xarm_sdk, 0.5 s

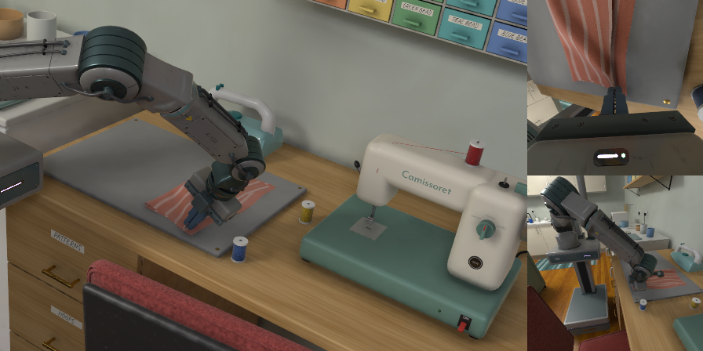R 406 399 37, -48 2 -87, 87 -4 -49, 2. Camera 1137 -716 885, -41 78 -47, 84 52 13
arm.set_servo_cartesian([406.1, 399.3, 36.7, -151.0, -0.1, 87.3])
arm.set_gripper_position(13)

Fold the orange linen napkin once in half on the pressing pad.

arm.set_servo_cartesian([410.3, 398.8, 35.4, -151.0, -0.1, 87.3])
arm.set_gripper_position(0)
